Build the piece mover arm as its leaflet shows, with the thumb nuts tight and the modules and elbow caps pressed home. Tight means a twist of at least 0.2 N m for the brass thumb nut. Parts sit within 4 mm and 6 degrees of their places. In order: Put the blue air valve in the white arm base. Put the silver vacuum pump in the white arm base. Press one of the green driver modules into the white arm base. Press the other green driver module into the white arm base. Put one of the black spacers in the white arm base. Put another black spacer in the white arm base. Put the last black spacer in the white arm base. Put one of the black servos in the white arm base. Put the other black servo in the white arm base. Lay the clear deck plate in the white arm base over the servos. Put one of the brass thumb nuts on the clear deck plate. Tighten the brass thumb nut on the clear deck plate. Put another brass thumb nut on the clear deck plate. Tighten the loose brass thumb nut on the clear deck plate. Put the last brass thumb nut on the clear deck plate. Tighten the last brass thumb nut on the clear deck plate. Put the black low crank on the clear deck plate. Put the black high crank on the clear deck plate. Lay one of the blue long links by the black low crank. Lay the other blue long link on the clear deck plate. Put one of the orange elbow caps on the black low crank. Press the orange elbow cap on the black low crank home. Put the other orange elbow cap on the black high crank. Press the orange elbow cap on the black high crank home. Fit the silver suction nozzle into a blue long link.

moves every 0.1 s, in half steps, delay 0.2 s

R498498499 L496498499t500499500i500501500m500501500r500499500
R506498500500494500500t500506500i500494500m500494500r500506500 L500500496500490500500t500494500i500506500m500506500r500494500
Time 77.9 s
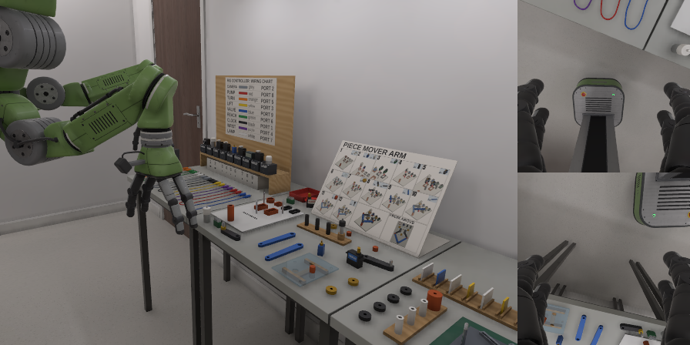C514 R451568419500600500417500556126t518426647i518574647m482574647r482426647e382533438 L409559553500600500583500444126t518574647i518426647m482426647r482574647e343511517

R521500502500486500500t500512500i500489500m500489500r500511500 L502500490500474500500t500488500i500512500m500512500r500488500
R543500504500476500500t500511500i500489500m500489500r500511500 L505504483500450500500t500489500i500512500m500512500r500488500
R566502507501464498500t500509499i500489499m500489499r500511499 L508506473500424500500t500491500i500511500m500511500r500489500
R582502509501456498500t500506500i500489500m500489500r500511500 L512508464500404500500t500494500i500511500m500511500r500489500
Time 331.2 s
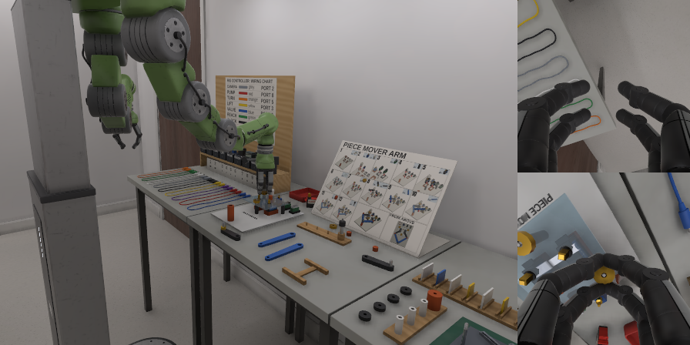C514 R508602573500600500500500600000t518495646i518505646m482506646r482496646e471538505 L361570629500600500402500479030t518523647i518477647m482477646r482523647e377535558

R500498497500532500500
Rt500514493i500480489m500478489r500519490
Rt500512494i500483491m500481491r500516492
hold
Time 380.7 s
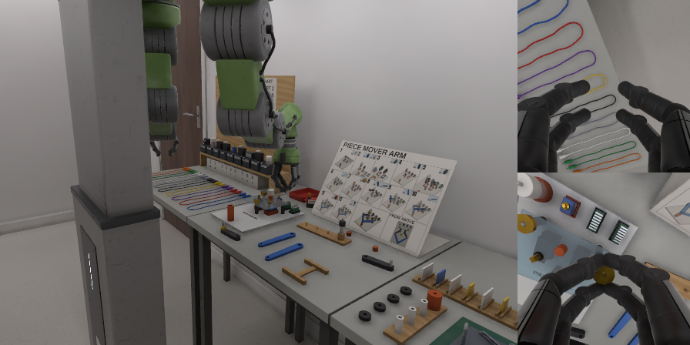C514 R526592551501600500592499461000t519495647i518506647m482505646r482494646e505530476 L408570596500600500402500479030t518523647i518477647m482477646r482523647e425535525

hold
hold
hold
R500504497
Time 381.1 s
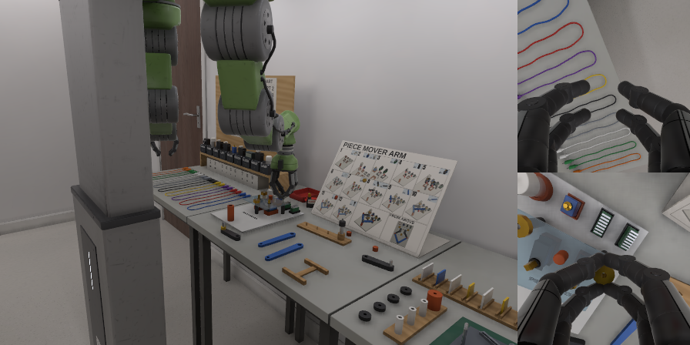C514 R525598551500600500593500462000t519495647i518506647m482505646r482494646e505532476 L408570595500600500402500479030t518523647i518477647m482477646r482523647e425535525

R500510497
R500510497
R500508497
R500508497
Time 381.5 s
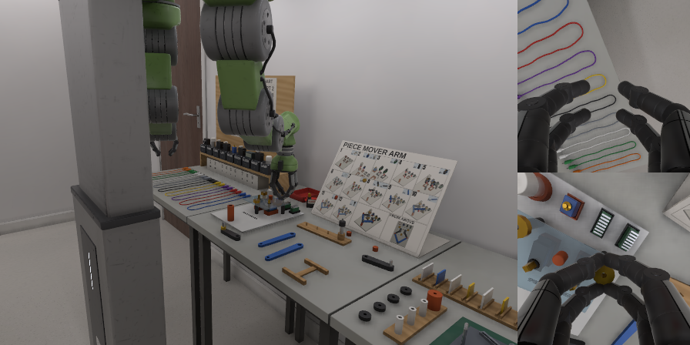C514 R525599551500600501592500462000t519495647i518506647m482505646r482494646e505532476 L408570595500600500402500479030t518523647i518477647m482477646r482523647e425535525

R500510497
hold
hold
Rt500509496i500487494m500489495r500510495
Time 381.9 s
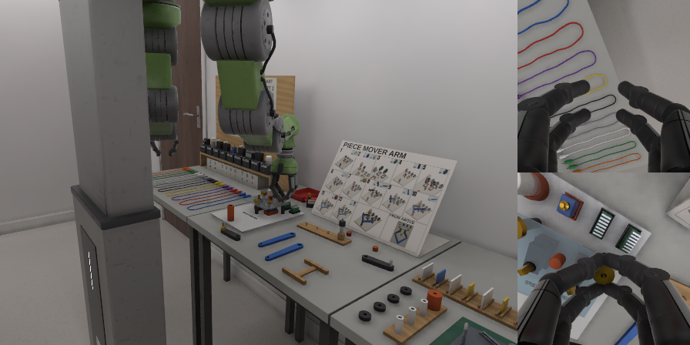C514 R525601551500600500592500462000t519495647i518506647m482505646r482494646e505533476 L408570595500600500402500479030t518523647i518477647m482477646r482523647e425535525

Rt500507496i500489495m500491496r500508496
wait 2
R500498497500546500500t500511495i500485493m500486494r500513494
R500498497500592500500t500513494i500482491m500484492r500516492
R501498498500616500500t500514493i500480489m500484491r500515492
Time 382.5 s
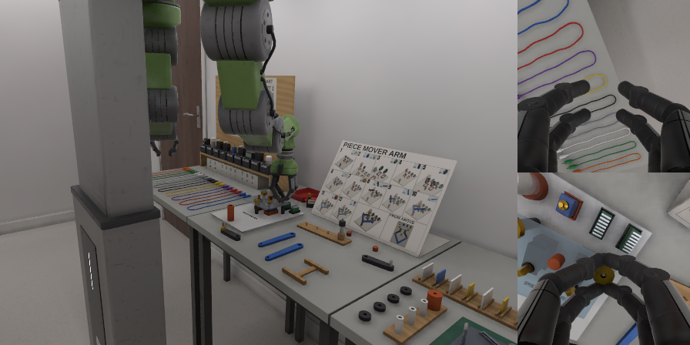C514 R525602551500600501592500460000t519495646i518506647m482505646r482493646e505533476 L408570595500600500402500479030t518523647i518477647m482477646r482523647e425535525

R501498498500618500500t500516492i500478488m500481489r500517491
R501498498500618500500t500517491i500476487m500479488r500519490
R501498498500618500500t500518491i500475486m500478487r500520489
R500498497500618500500
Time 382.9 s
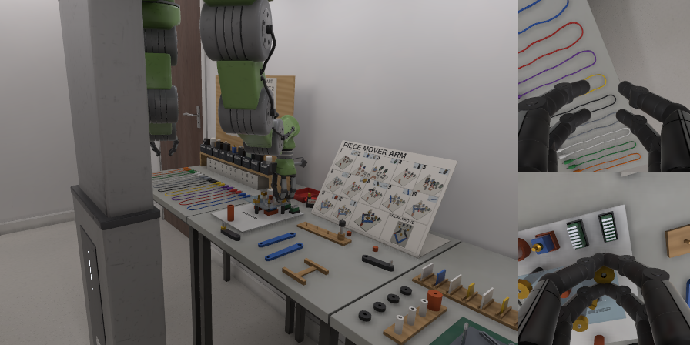C514 R525602551500600500534500406000t519496647i518506647m482504646r482496645e505534476 L408570595500600500402500479030t518523647i518477647m482477646r482523647e425535525

R500498497500620500500
R500498497500620500500
R500498497500618500500
R500498497501618498500t499514492i500480489m500480489r500517491
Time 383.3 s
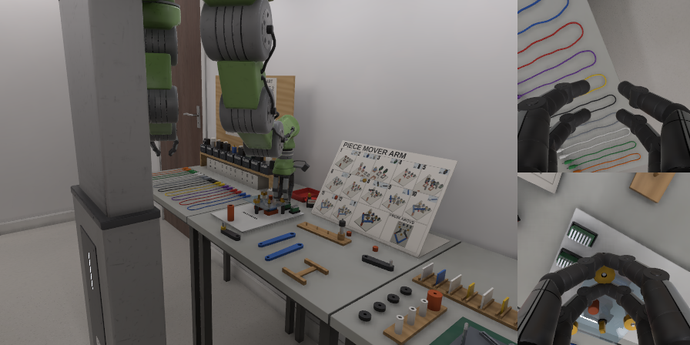C514 R525602551500600500452500412000t519497646i518504646m482504646r482497645e505536477 L408570596500600500402500479030t518523647i518477647m482477646r482523647e425535525

R500498497501620498500t499512493i500482490m500482490r500515492
R500498497502620501500t499513493i500481490m500481490
R500498497502618501500t499515492i500479488m500479488r500517490
R500498497500618500500t499516491i500478487m500478487r500518489
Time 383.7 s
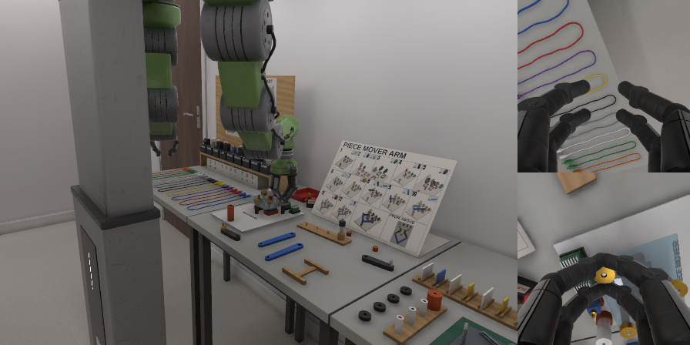C514 R525602551501600500403501477000t519497646i518504646m482505646r482497645e505537476 L408570595500600500402500479030t518523647i518477647m482477646r482523647e425535525

R500498497500618500500i500479488r500517490
R500498497502618501500i500478487r500518490
R501498498502620501500t500517490i500477486m500476486r500519489
R501500498500620500500
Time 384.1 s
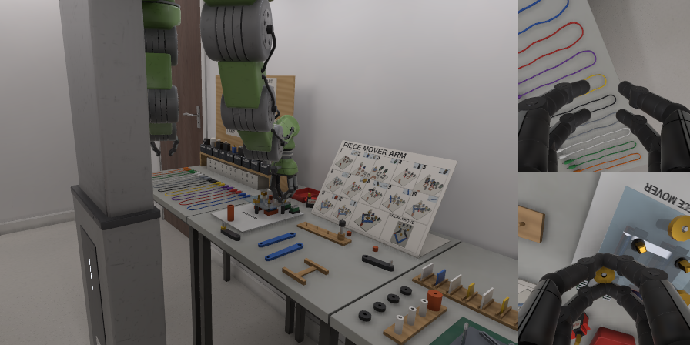C514 R525602551501600500418500557000t519496647i518504646m482505646r482497644e505538476 L408570595500600500402500479030t518523647i518477647m482477646r482523647e425535525

R500498497500618500500
R500498497500618500500
R501498498502610501500
R500498497502572501500t499517491i500478487
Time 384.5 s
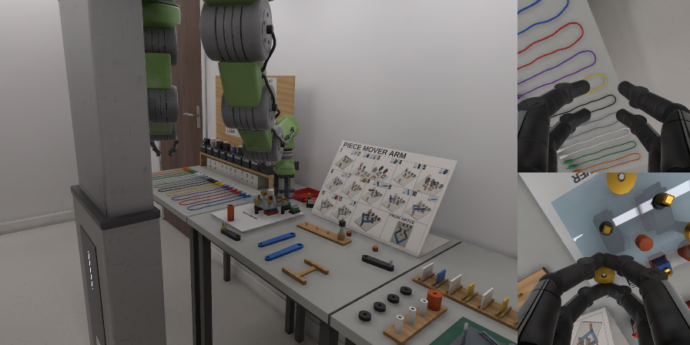C514 R525602551500600500488500599000t519496646i518503645m482505646r482498644e505539477 L408570595500600500402500479030t518523647i518477647m482477646r482523647e425535525

R500498497
R500498497500506500500t499515492i500481489m500480488r500515492
Rt499513494i500484492m500483491r500512495
Rr500512494
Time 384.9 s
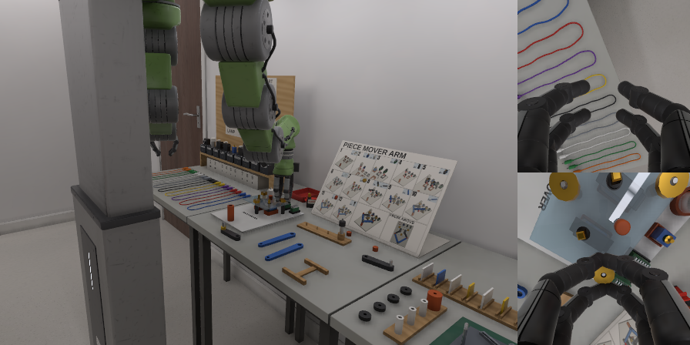C514 R525602551500600500530500595000t519496647i518503645m482505647r482498644e505540476 L408570595500600500402500479030t518523647i518477647m482477646r482523647e425535525

hold
R500492497i500485493m500484492r500511495
R500484497501492498500t500511494i500487493m500485492r500510495
R500486497501450498500i500486493
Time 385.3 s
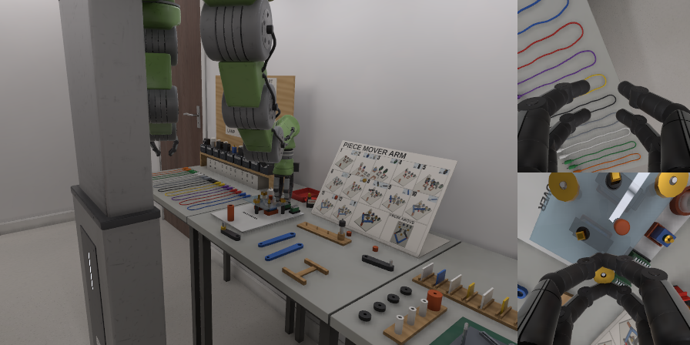C514 R525602551500600500530500595000t519495647i518503646m482505647r482498644e505539476 L408570595500600500402500479030t518523647i518477647m482477646r482523647e425535525

R500492497500404500500t500510495i500488494m500486493r500509496
R500500497498380499500t500514493i500482491m500481490r500515493
R501498498500376500500t500517491i500479488m500477487r500518490
R500500497500372500500t500518490i500477487m500475485r500520489
